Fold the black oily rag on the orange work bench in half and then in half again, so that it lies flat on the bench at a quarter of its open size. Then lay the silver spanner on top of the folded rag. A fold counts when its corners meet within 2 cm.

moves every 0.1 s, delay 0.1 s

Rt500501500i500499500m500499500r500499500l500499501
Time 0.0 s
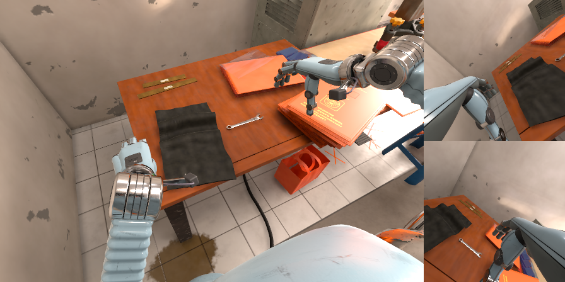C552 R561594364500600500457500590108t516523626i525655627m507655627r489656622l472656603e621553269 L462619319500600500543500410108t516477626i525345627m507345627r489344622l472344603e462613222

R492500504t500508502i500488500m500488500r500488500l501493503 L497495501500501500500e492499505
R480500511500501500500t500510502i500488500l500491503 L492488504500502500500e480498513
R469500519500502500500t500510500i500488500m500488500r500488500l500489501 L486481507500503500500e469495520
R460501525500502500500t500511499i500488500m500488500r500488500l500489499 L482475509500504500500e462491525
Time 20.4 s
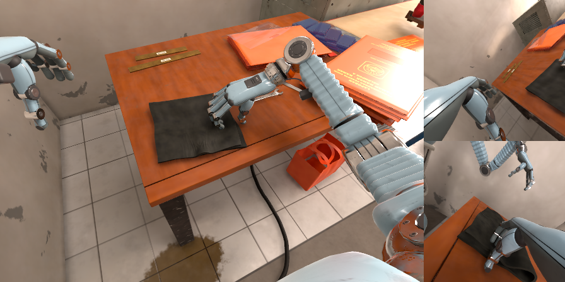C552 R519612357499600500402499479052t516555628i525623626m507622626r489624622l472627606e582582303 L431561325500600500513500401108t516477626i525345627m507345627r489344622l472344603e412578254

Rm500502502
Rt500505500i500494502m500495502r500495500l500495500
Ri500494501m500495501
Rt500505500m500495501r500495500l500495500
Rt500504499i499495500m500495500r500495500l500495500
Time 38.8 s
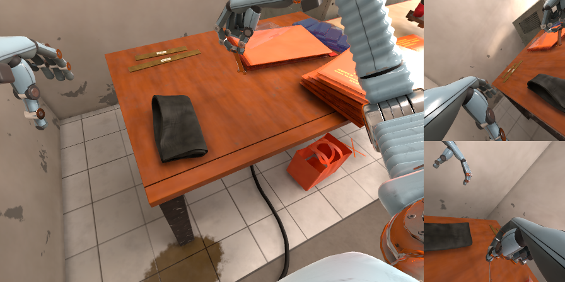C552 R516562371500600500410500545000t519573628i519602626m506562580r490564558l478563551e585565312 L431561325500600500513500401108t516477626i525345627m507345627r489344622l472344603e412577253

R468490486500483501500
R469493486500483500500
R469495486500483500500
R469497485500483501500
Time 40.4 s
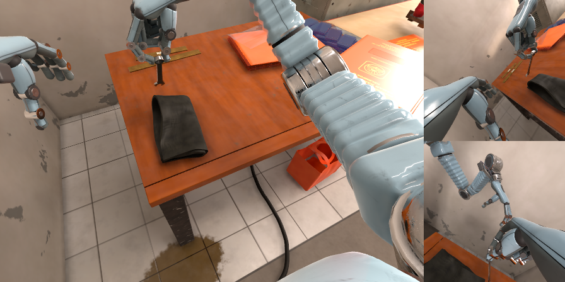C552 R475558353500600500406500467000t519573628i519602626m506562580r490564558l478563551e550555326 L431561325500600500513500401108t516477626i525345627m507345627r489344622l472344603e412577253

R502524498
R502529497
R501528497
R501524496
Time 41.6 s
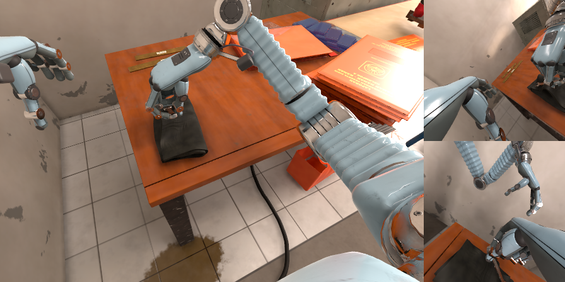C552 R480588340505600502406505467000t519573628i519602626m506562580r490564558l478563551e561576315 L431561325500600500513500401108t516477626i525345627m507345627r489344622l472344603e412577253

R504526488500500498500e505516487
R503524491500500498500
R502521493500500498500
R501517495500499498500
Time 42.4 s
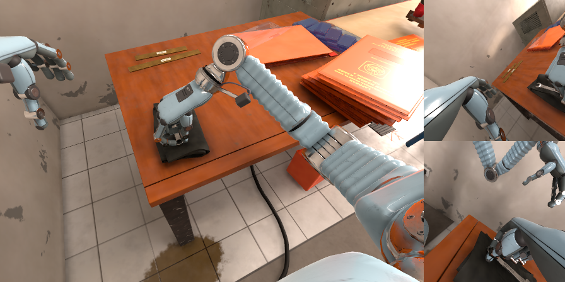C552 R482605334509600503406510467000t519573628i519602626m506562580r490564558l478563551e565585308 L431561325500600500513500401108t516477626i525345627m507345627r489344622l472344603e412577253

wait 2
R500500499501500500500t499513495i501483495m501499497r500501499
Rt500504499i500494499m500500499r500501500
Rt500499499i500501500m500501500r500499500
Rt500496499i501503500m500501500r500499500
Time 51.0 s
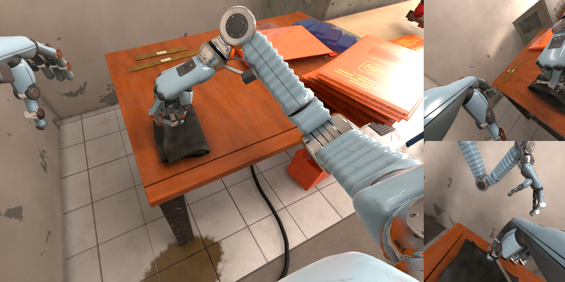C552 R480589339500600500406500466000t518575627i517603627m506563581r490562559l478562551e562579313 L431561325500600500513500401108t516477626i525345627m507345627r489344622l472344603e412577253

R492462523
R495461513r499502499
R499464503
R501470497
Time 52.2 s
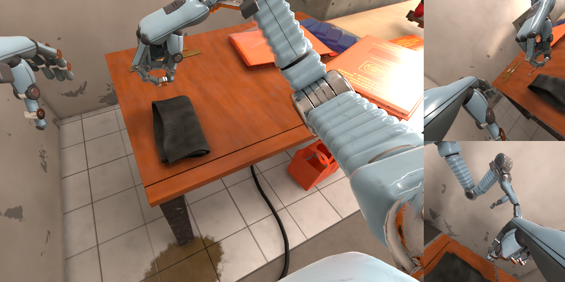C552 R478565343500600500406500467000t518575626i517603627m506563581r490565558l478562551e556565322 L431561325500600500513500401108t516477626i525345627m507345627r489344622l472344603e412577253

R503518483e506519489
R502518493
R500516501
R499513506
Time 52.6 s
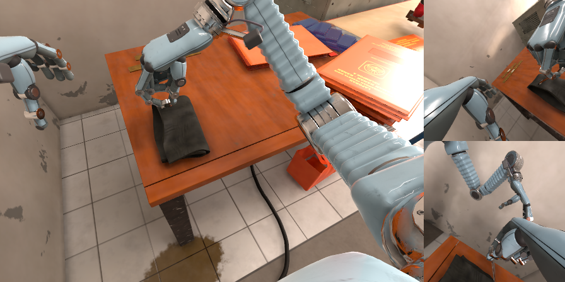C552 R479573335500600500406500467000t518575626i517603627m506563581r490565558l478562551e560573317 L431561325500600500513500401108t516477626i525345627m507345627r489344622l472344603e412577253

R499507508
R500503509
R500501509
R500500509
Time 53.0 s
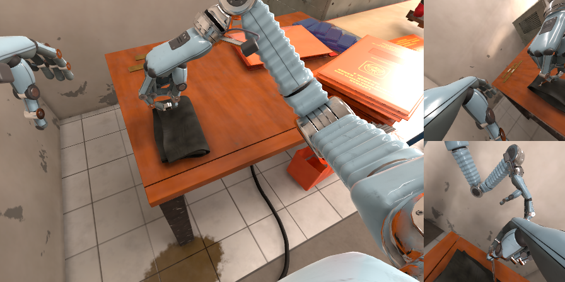C552 R479577338500600500406500466000t518575626i517603627m506563581r490565558l478562551e559574317 L431561325500600500513500401108t516477626i525345627m507345627r489344622l472344603e412577253

R499500509
R500500508
R500500505
hold
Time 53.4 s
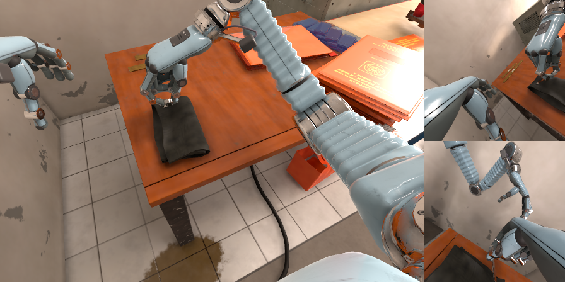C552 R479578342500600500406500466000t518575626i517603627m506563581r490565558l478562551e558573318 L431561325500600500513500401108t516477626i525345627m507345627r489344622l472344603e412577253

hold
hold
R501496500 L502504500502504499500t500498500i500502500m500502500r500502500l500501501e494502490
R503493500 L504509501504509498500t500492502i500512500m500512500r500512500l500508503e490507480
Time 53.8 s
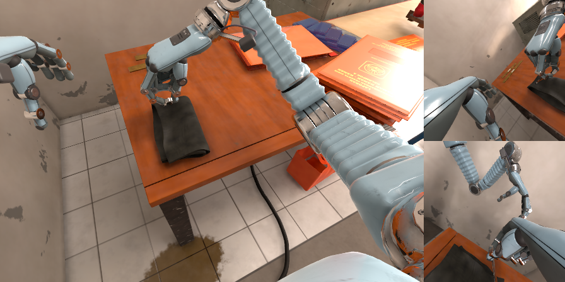C552 R479578343500600500406500466000t518575626i517603627m506563581r490565558l478562551e558572318 L431561325500600501512501401108t516477626i525345627m507345627r489344622l472344603e412577253

R504490500 L505514501505512497500t500490502i500512500m500512500r500512500l500509503e495514477
R505488501 L507516502506514496500t500490500i500512500m500512500r500512500l500512501
R505487501 L507517503507514496500t500488500i500512500m500512500r500512500l500511499
R505488500 L507518503508514496500t500490499i500512500m500512500r500512500l500511499
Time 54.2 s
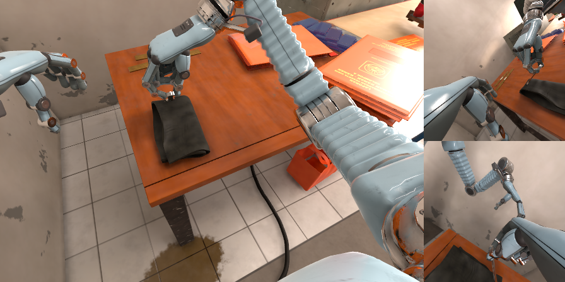C552 R481573343500600500406500466000t518575626i517603627m506563581r490565558l478562551e559570319 L434568327506600508493509401090t516466628i525359627m506359627r489359622l472358607e410583244

R506489501 L507517502508515495500i500512500m500512500r500512500l500511499
R507489502 L508517503507515495500t500494499i500512500m500512500r500512500l500512500
R509490503 L509518504507514496500t500492500i500512500m500512500r500512500l500512500
R511491504e510490502 L510518504507514496500t500488500i500512500m500512500r500512500l500512500
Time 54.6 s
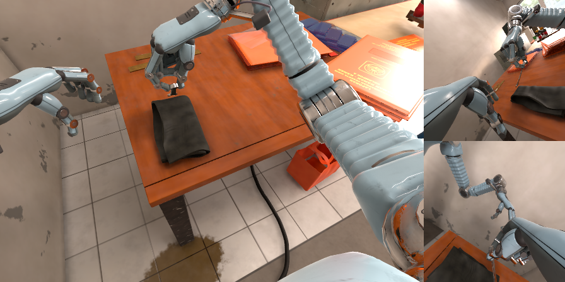C552 R484568344500600500406500466000t518575626i517603627m506563581r490565558l478562551e560568320 L438575329515597517471521407065t516457628i525376627m506375627r489375622l472373606e413591235

R512493504e515488502 L511518504507515496500t500488500i500505500m500505500r500505500l500505500
R513494505e513491501 L511517505508515496500t500488499i500505500m500505500r500505500l500504500
R515495506 L511517506507514496500t500488499i500503500m500504500r500503500l500502500
R516496506 L513517506507514496500t500497500i500504500m500503500r500503500
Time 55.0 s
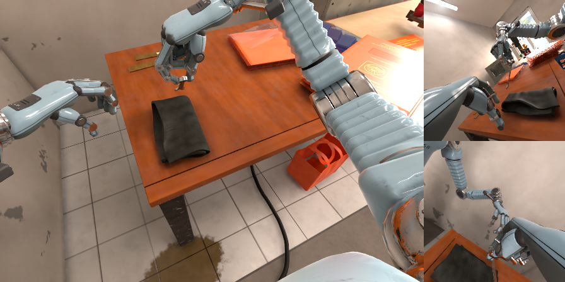C552 R489566346500600500406500466000t518575626i517603627m506563581r490565558l478562551e564563321 L443583331526594524452534419040t516441627i525385627m506384627r489384622l472382606e418596232

R517498507 L514518505507515496500t500496500i500501500
R518499507e514493498 L514518506507515496500t500495500i500503500m500502500
R519498507e518489498 L514517507507515497500t500489499i499506499m500504499
R519498508e515490498 L515517507507514497500t500500499i500501500m500501500
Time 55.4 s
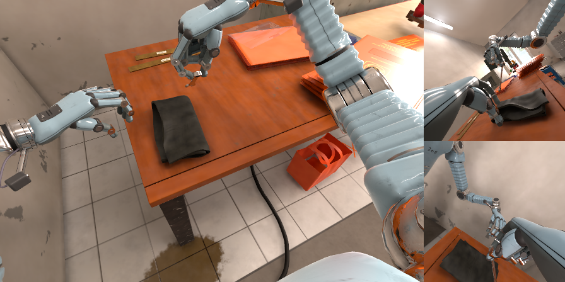C552 R497565350500600500406500466000t518575626i517603627m506563581r490565558l478562551e569561321 L450591334538589526438545436030t516435627i525388627m506387627r489386622l472383606e422598234

R519499508 L514517507507514496500t500502499i500497500m500499500
R518499507 L513516507507514496500t500504500
R516499506 L512514505506512497500
R512498504e509493499 L509511504505509498500
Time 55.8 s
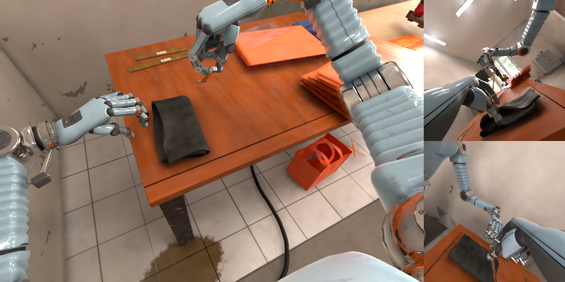C552 R505565353500600500406500466000t518575626i517603627m506563581r490565558l478562551e575558320 L456599338549583526429555456030t516434626i525387627m506388627r489386622l472383606e426596243

R506498502 L505505502
L501501500500501501500
hold
L500500500500500500500
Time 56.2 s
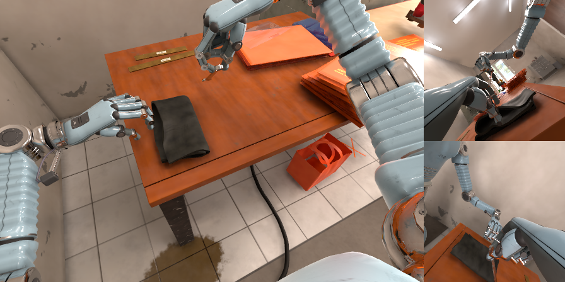C552 R508564354500600500406500466000t518575626i517603627m506563581r490565558l478562551e577556319 L458601338551582526427557462031t516435627i525387627m506387627r489386622l472383606e427595247

hold
L500499499
hold
L501500500
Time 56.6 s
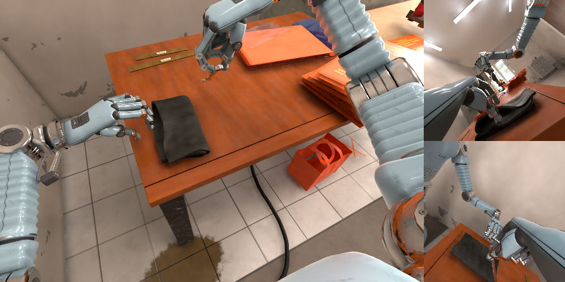C552 R507564354500600500406500466000t518575626i517603627m506563581r490565558l478562551e577556319 L459601338551582526427557462031t516435627i525387627m506387627r489386622l472383606e427595247

L507501505
L514501509
L518500511
L518500511
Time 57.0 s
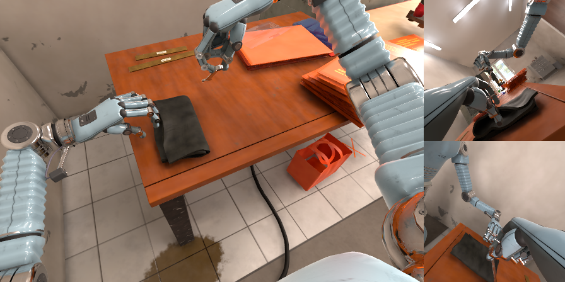C552 R508564354500600500406500466000t518575626i517603627m506563581r490565558l478562551e577556319 L463601341551582526427557462031t516435627i525387627m506387627r489386622l472383606e429594249

L516502510
L514504509
L512505507
L510505505e502499503
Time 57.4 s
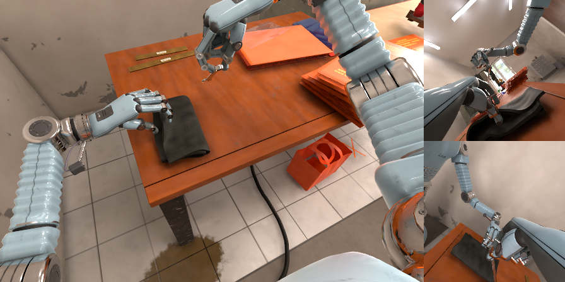C552 R508564354500600500406500466000t518575626i517603627m506563581r490565558l478562551e577556319 L470602345551582526427557462031t516435627i525387627m506387627r489386622l472383606e433594252

L508503504e499498502
L507502503e499498501
L505501502
hold
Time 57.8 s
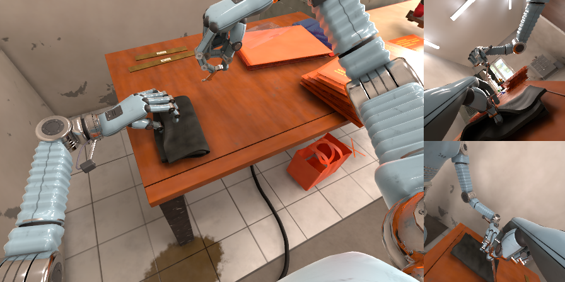C552 R507564354500600500406500466000t518575626i517603627m506563581r490565558l478562551e577556319 L473604347551582526427557462031t516435627i525387627m506387627r489386622l472383606e433593253

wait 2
Lt500495502i500505500m500505500r500505500l500505500
hold
Lt500496501i500505500m500505500r500505500l500505500
Lt500495498i500505500m500505500r500505500l500505500
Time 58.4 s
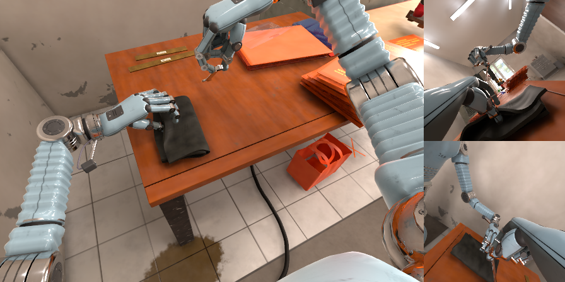C552 R507564354500600500406500466000t518575626i517603627m506563581r490565558l478562551e577557319 L473604348551582526427557462026t516432628i525389627m506390627r489389622l472386606e433593253

Lt500486496i500505500m500505500r500505500l500505500
Li500505500m500505500r500505500l500505500
Lt500501499i500505500m500505500r500505500l500505500
Lt500503501i500505500m500505500r500505500l500505500
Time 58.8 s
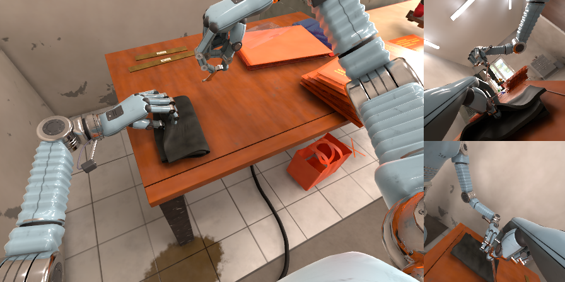C552 R507564354500600500406500466000t518575626i517603627m506563581r490565558l478562551e577556319 L473604348551582526427557462009t516421626i525396627m506396627r489395623l472392606e433593253

Lt500498500i500505500m500505500r500505500l500505500
Lt500503500i500504500m500505500r500505500l500505500
Lt500503500i500505500m500505500r500505500l500505500
Lt500495499i500505500m500505500r500505500l500505500
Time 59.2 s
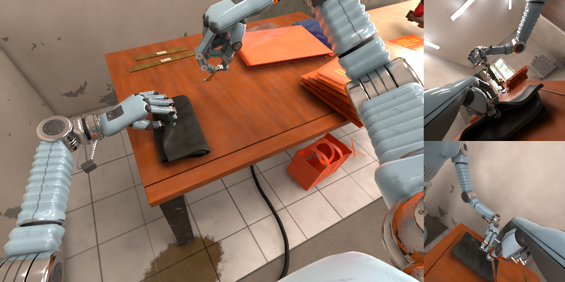C552 R507564354500600500406500466000t518575626i517603627m506563581r490565558l478562551e577556319 L473604348551582526427557462003t516421626i525402627m506402627r489402623l472399606e433593253

Lt500501500i500505500m500505500r500505500l501506500
Lt500504501i500505500m500505500r500505500
Lm500501499
Lt501487496i499503498m500501498l500501500
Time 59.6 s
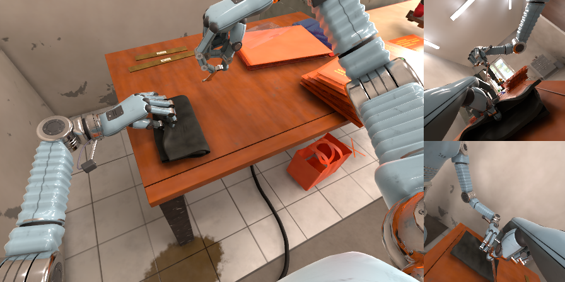C552 R507564354500600500406500466000t518575626i517603627m506563581r490565558l478562551e577556319 L473604348551582526427557462002t516426627i525407628m507407628r489408622l473406606e433593253

Lt502479493i498506497m500503498
Lt502475490i497509495m499506497
Lm499507498
hold
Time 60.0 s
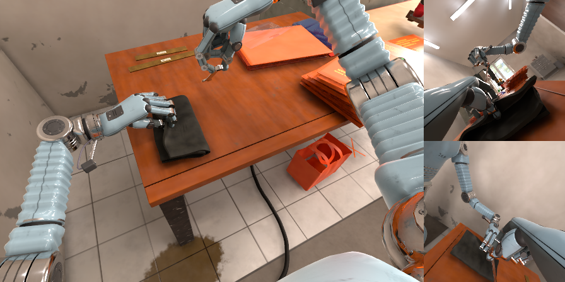C552 R507564354500600500406500466000t518575626i517603627m506563581r490565558l478562551e577556319 L473604348551582526427557462000t515421625i525406627m507406627r489410622l473407606e433593253

Lt503480493i498512496
hold
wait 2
L499500503500502500500
L498499506500504500500
